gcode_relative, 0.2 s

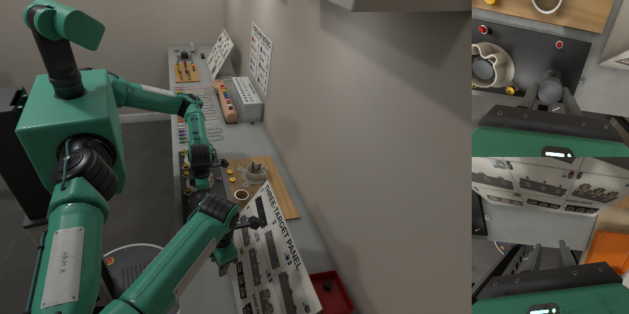R 339 -425 197, 0 0 -100, 15 -99 0, 36. L 387 -61 78, 0 0 -100, -15 -99 0, 49. Base. Camera 215 -825 900, 29 73 -62, 94 -34 3

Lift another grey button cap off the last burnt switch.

T2 G91 G1 X2.8 Y25.0 Z19.9 A0.0 B0.0 C0.0 S39.1
